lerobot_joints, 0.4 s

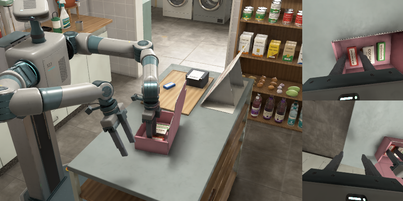R joints 121 54 -119 114 -93 68 -121, 629 -314 180, 35 1 -94, -2 100 0, 75. L joints 90 4 -96 75 -88 84 -108, 645 -67 52, 0 1 -100, -1 100 1, 54. Torso joints 714. Base. Camera 1033 -1204 992, -28 81 -52, 95 31 -1
{"right_j1.pos": 120.8, "right_j2.pos": 53.5, "right_j3.pos": -119.2, "right_j4.pos": 114.4, "right_j5.pos": -93.0, "right_j6.pos": 68.3, "right_j7.pos": -121.5, "right_grip.pos": 59, "left_j1.pos": 90.4, "left_j2.pos": 4.3, "left_j3.pos": -96.5, "left_j4.pos": 75.4, "left_j5.pos": -88.4, "left_j6.pos": 84.0, "left_j7.pos": -108.1, "left_grip.pos": 42, "t1.pos": 714.3, "forward.pos": 0.0, "left.pos": 0.0, "turn_left.pos": 0.0}

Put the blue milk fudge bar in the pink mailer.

{"right_j1.pos": 120.8, "right_j2.pos": 53.5, "right_j3.pos": -119.2, "right_j4.pos": 114.4, "right_j5.pos": -93.0, "right_j6.pos": 68.3, "right_j7.pos": -121.4, "right_grip.pos": 59, "left_j1.pos": 95.8, "left_j2.pos": 9.2, "left_j3.pos": -93.3, "left_j4.pos": 80.5, "left_j5.pos": -84.3, "left_j6.pos": 88.7, "left_j7.pos": -108.0, "left_grip.pos": 42, "t1.pos": 714.3, "forward.pos": 0.0, "left.pos": 0.0, "turn_left.pos": 0.0}
